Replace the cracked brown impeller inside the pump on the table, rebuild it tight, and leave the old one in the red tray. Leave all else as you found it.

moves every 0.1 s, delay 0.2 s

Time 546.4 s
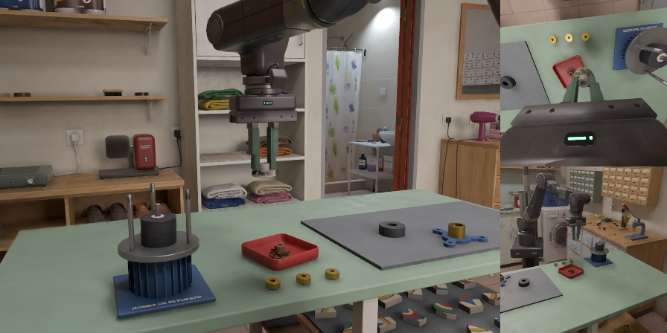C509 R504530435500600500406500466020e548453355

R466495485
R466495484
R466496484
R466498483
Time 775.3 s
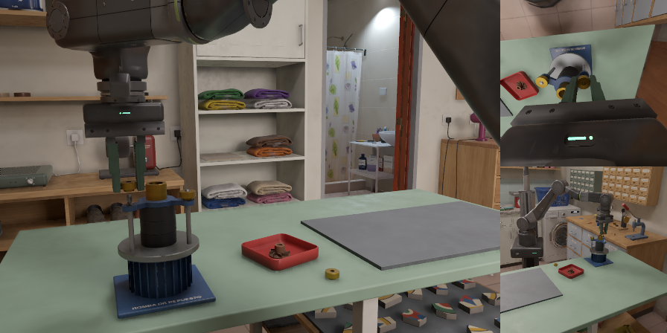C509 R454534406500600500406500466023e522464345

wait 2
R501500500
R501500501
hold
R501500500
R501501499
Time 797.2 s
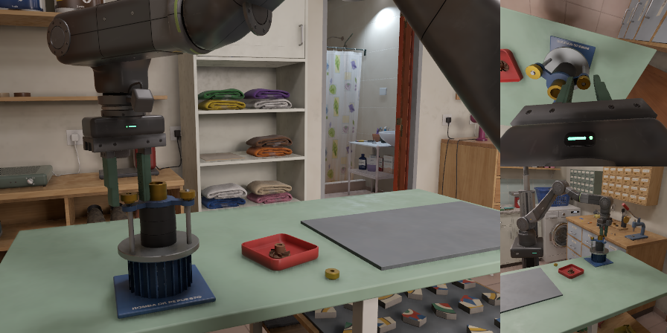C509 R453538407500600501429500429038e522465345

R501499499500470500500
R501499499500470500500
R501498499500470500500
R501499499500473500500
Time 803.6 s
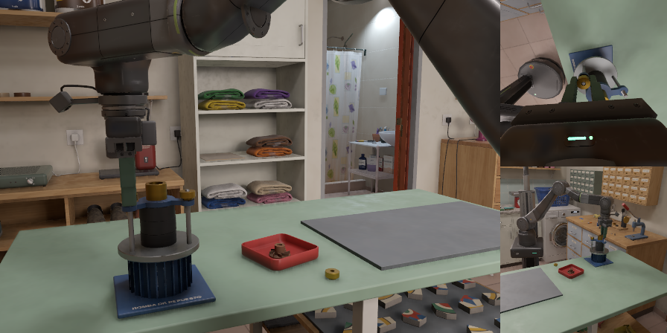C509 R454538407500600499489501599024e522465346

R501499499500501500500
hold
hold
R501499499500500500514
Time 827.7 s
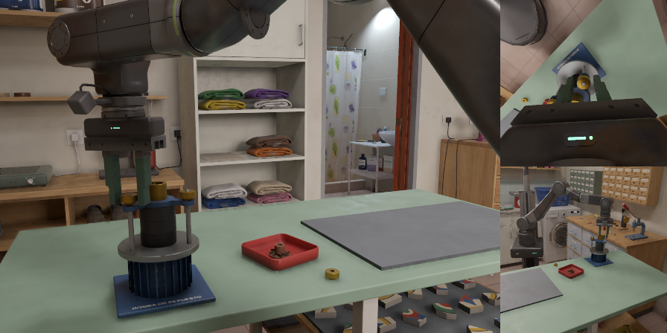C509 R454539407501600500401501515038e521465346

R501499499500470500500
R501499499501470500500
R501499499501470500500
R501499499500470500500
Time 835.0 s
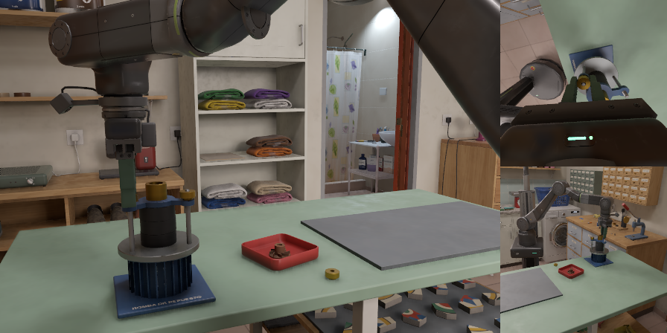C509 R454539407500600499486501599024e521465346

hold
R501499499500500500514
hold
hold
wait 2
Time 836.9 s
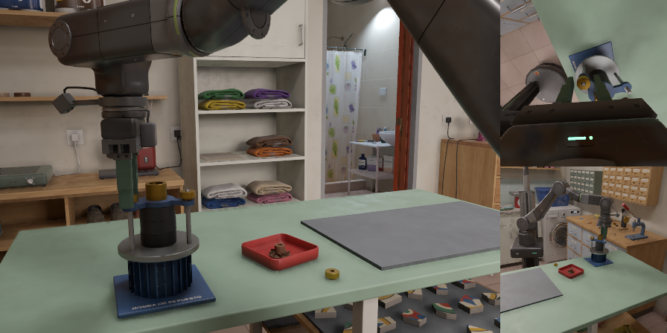C509 R454539407500600500488500599038e522465346

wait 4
R501499499500500500496
hold
hold
hold
R501499499500500500496
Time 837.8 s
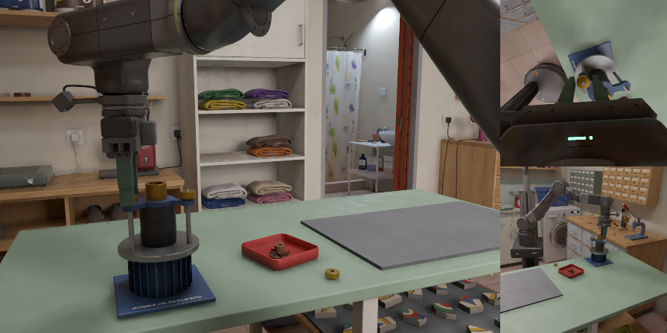C509 R454538407500600500488500599033e522465345

hold
R501499499500500501496
hold
R501499499500500500500
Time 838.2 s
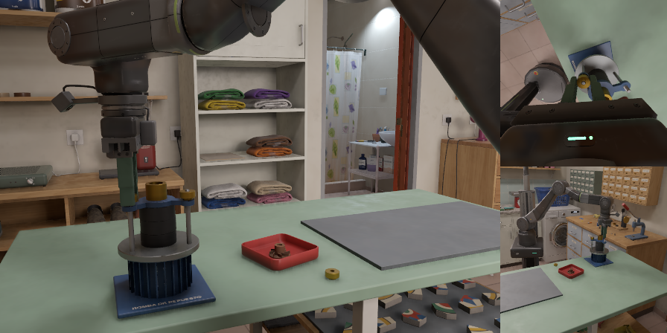C509 R454538407500600500488500599024e522465345

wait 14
R501499499500500500514
hold
hold
hold
hold
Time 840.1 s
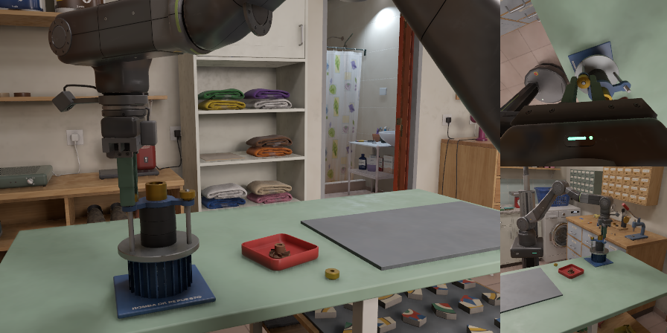C509 R454538407500600500488500599030e522465345

hold
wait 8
R501499499500493500500
R501499499500481500500
R501499499500473500500
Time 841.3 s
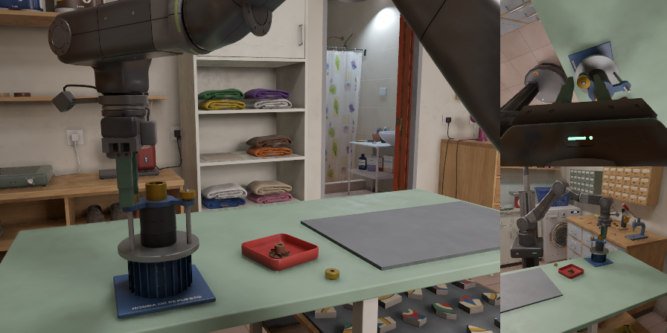C509 R454538407500600500484500599038e522465345

R501499499500470500500
R501499499500470500500
R501499500500470500500
R501499500500470500500
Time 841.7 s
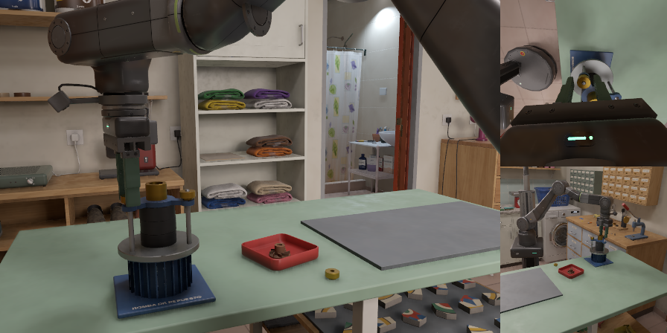C509 R454538407500600500443500582038e522465345

R501499499500470500500
R501499498500470500500
R501499499500470500500
R502499499500470500500
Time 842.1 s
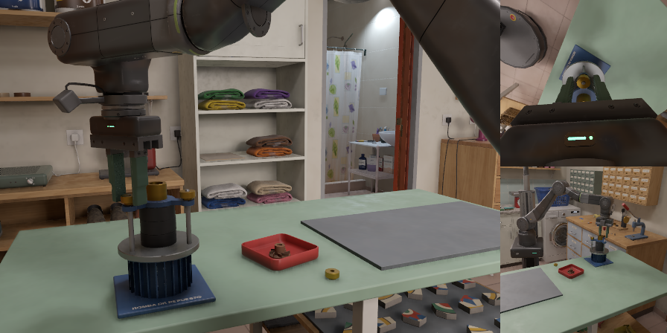C509 R454538407500600500412500547038e522465345

R502499499500471500500
R501499500500471500500
R501499500500470500500
R501499499500470500500
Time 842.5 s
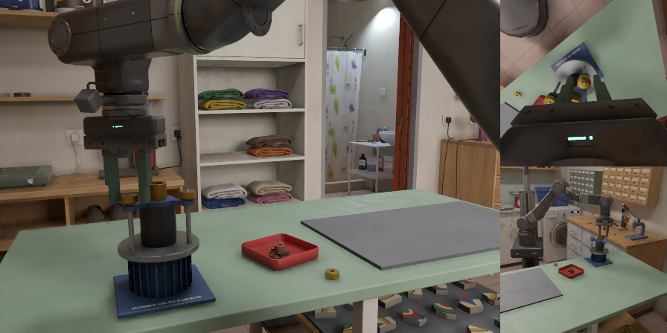C509 R454538407500600500400500509038e522465345

R501499499500470500500
R501499499500470500500
R501499499500470500500
R501499499500470500500
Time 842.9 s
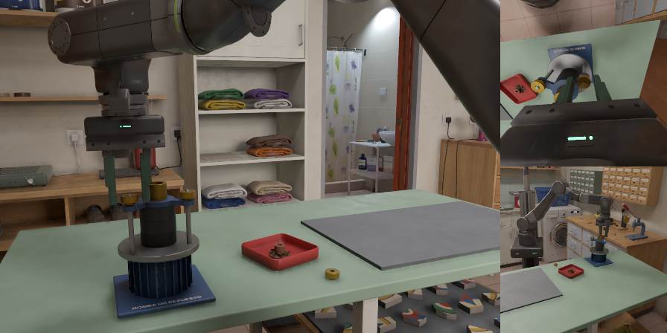C509 R454538407500600500407500463038e522465345

R501499499500471500500
R501499500500471500500
R501499499500470500500
R501499499500470500500
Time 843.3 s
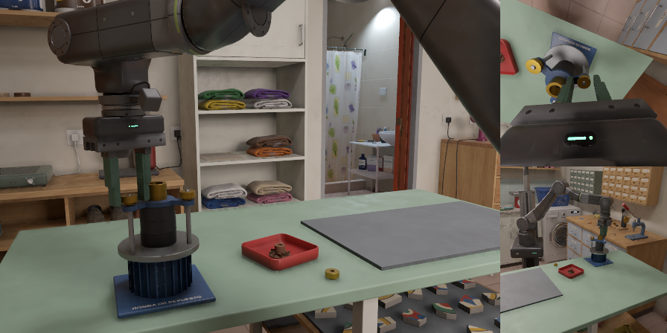C509 R454538407500600500438500422038e522465346

R501499499500470500500
R501499499500470500500
R501499499500470500500
R501499499500470500500
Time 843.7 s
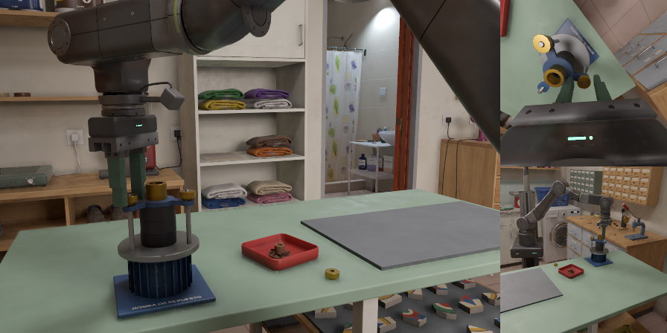C509 R453538407500600500480500402038e522465345

R501499499500477500500
hold
hold
hold
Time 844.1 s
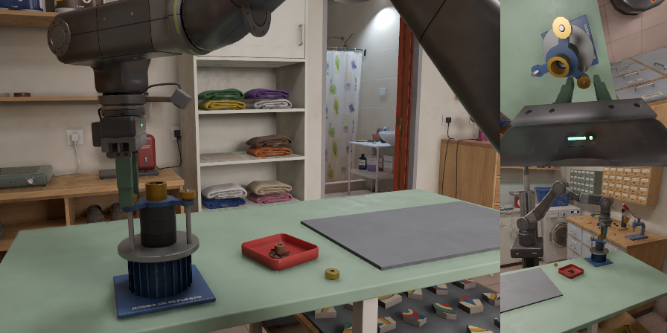C509 R453538407501600500512500401038e522465345

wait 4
R501499498500499501496
hold
hold
hold
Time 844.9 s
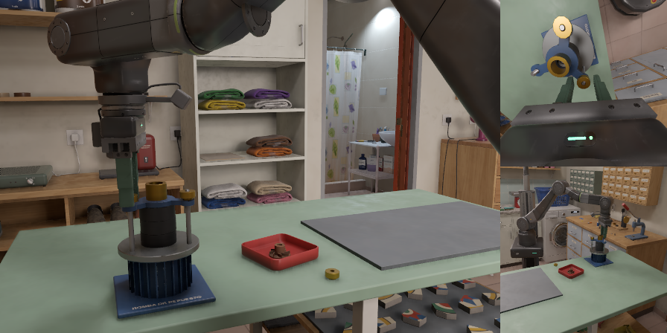C509 R453538407500600500512500401038e522464345

R501499500500500500496
hold
R501499499501500500496
hold
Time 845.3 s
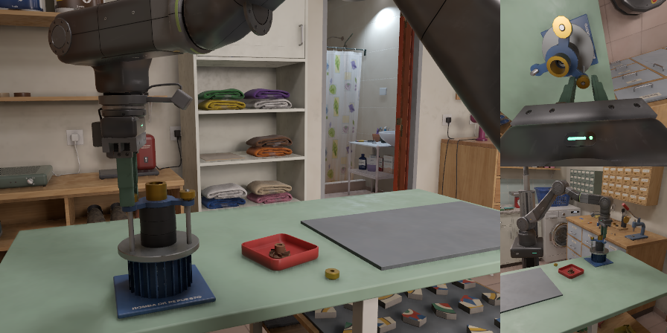C509 R453538407500600500512500401030e522465345

R501499499500500500496
hold
R501499499500500500496
hold
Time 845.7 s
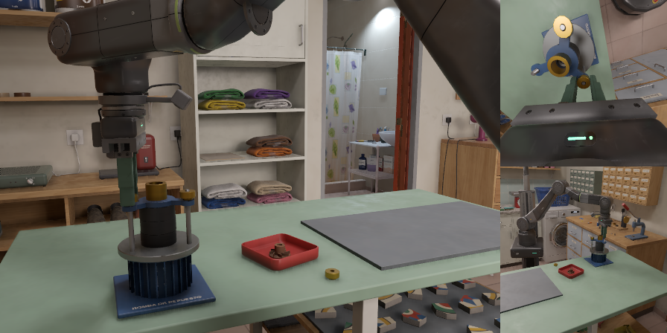C509 R453538407500600500512500401024e522465345

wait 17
R501499499500504500500
R501499499500510500500
R501499499500514500500
R501499499500515500500
R501499499500515500500
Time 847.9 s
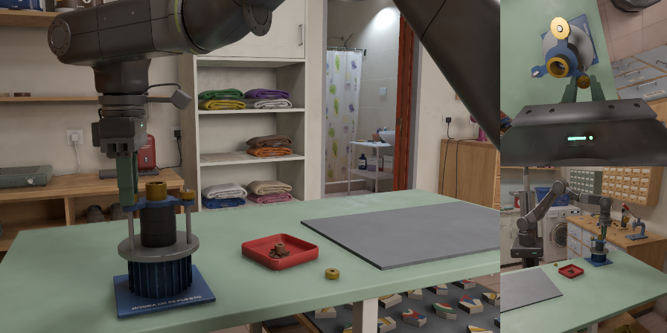C509 R453538407500600500502500400024e522465345

R501499499500515500500
R501499499500515500500
R501499499500515500500
R501499499500515500500
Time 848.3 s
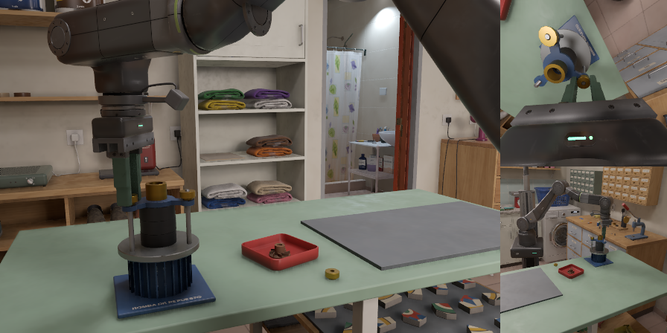C509 R453538407500600500482500402024e522465345

R501499499500515500500
R501499499500515500500
R501499499500514500500
R501499499500514500500
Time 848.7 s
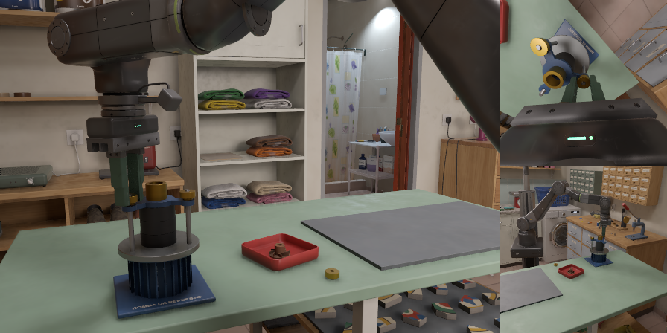C509 R453538407500600500457500410024e522465345

R501499499500515500500
R501499499500515500500
R501499499500515500500
R501499499500515500500
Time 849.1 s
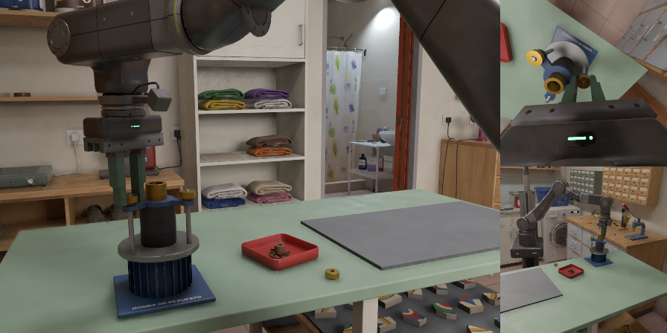C509 R453538407500600500440500420024e522465345

R501499499500515500500
R501499499500511500500
R501499499500505500500
hold
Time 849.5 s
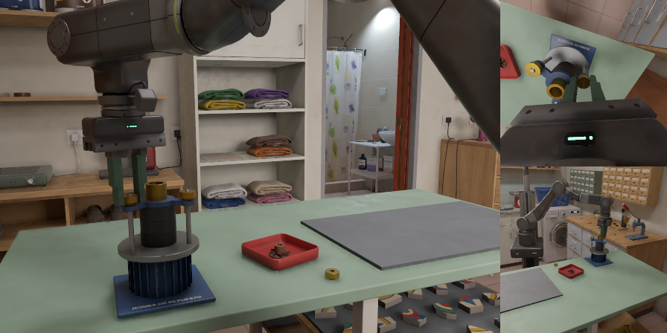C509 R453538407500600500422500438024e522465345

hold
R501499499500509500500
R501499499500525501500
R501499499500536501500
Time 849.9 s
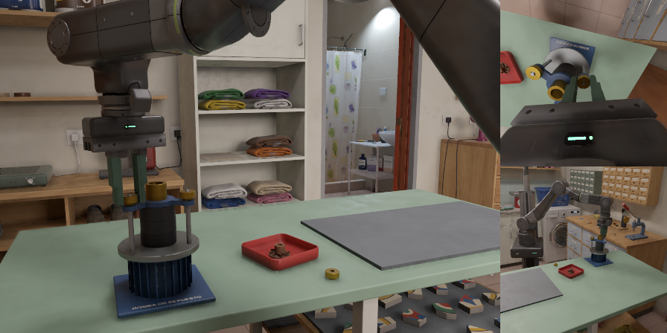C509 R453538407500600500420500440024e522465345

R501499499500539500500
R501499499500539500500
R501499499500538500500
R501499499500538500500
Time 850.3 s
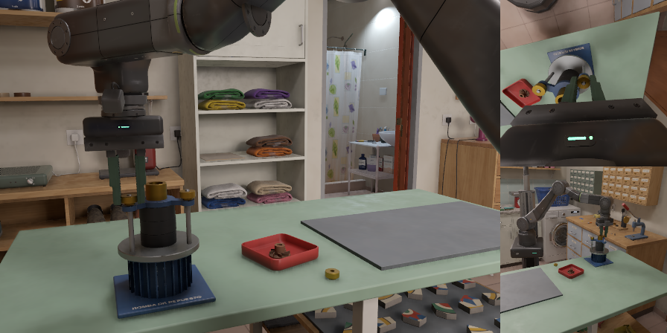C509 R454538407500600500400500492024e522465345

R501499499500539501500
R501499499500539501500
R501499499500539500500
R501499499500539500500
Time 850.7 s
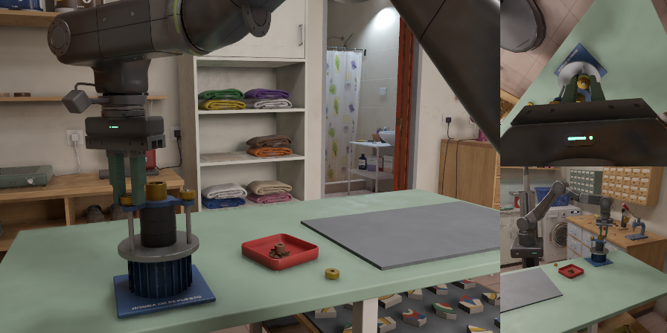C509 R454538407500600500410500543024e522465345

R501499499500539500500
R501499499500539500500
R501499499500539500500
R501499499500539500500
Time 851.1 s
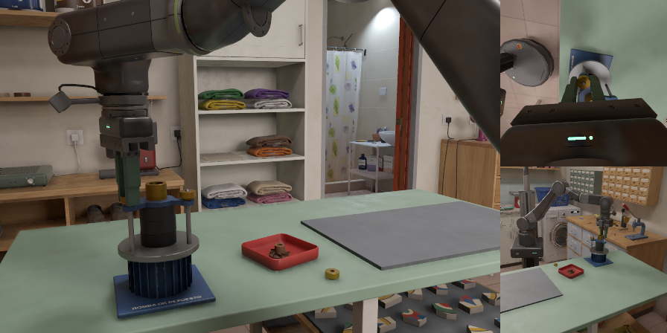C509 R454539407500600500457500590024e522465345

R501499499500530500500
R501499499500514500500
hold
hold
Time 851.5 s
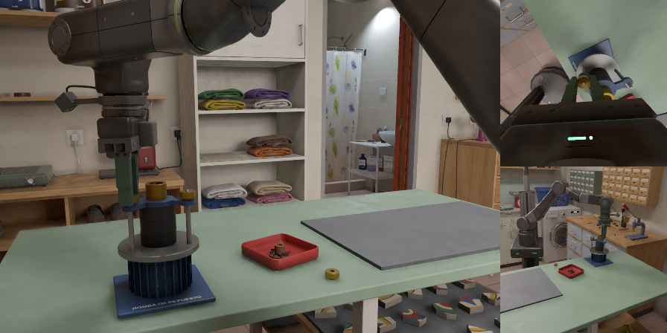C509 R454539407500600500504500600024e522465345

R501499499500500500515
R501499499500500500514
hold
hold
hold
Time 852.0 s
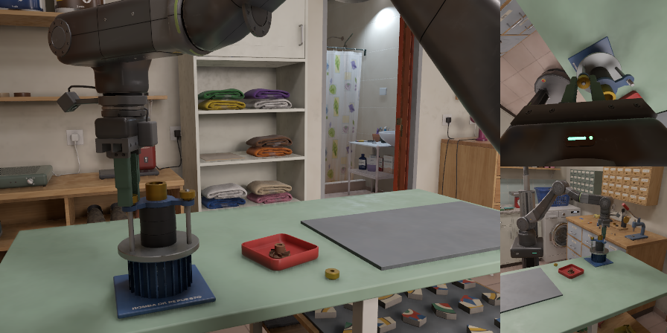C509 R454539407500600500506500600036e522465345

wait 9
R501499499500493500500
R501499499500481500500
R501499499500473500500
R501499499500470500500
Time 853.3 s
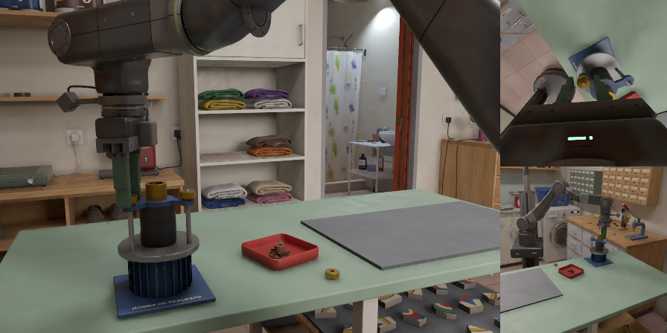C509 R454539407500600500497500600038e522465346

R501499499500470500500
R501499499500470500500
R501499500500470500500
R502499500500470500500
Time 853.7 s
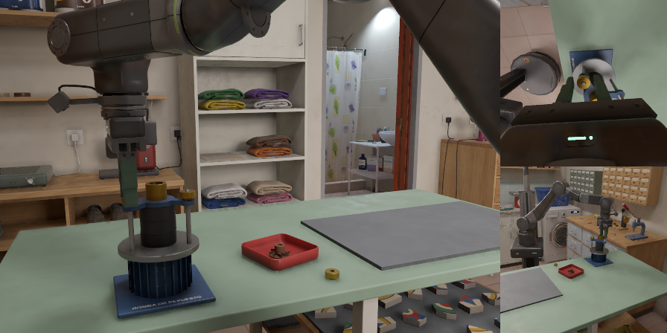C509 R454539407500600500453500588038e521465346

R502499499500470500500
R501499499500470500500
R501499499500470500500
R501499499500471500500
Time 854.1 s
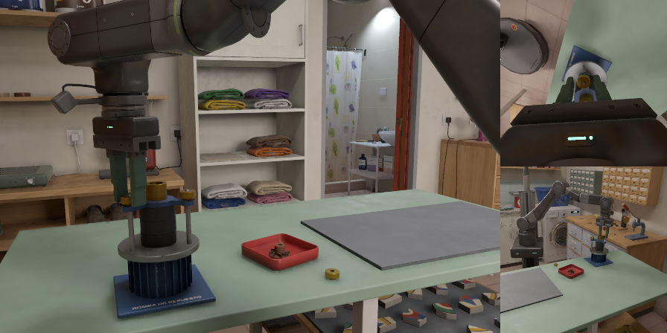C509 R454539407500600500418500557038e521465346

R501499499500471500500
R501499499500470500500
R501499499500470500500
R501499499500470500500
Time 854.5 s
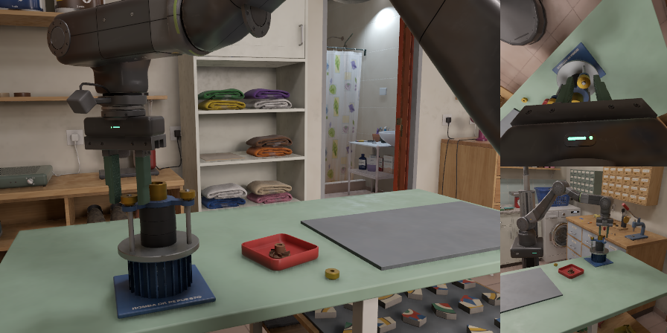C509 R454539407500600500401500515038e521465345

R501499500500470500500
R501499500500470500500
R501499499500471500500
R501499499500471500500
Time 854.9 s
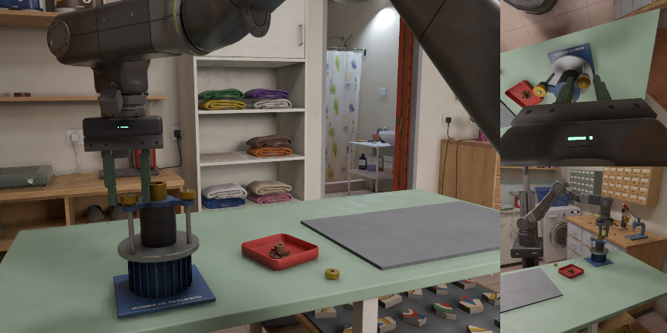C509 R454539407500600500403500474038e521465345

R501499499500470500500
R501499499500470500500
R501499498500470500500
R501499498500470500500
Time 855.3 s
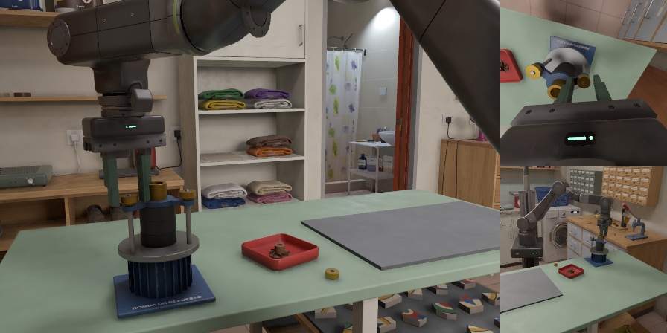C509 R453539407500600500429500429038e522465345

R501499499500470500500
R501499500500470500500
R501499500500470500500
R501499499500478500500
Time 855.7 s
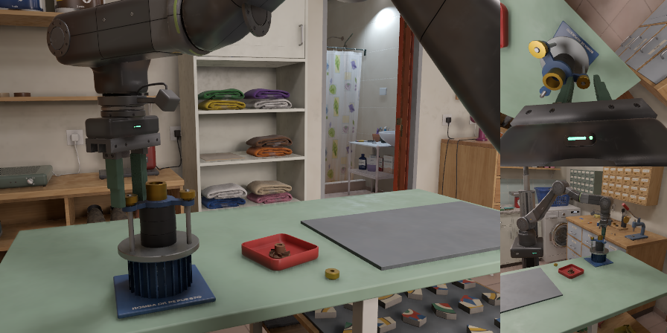C509 R453539407500600500469500405038e522465345

R501499499500490500500
hold
hold
R501499499
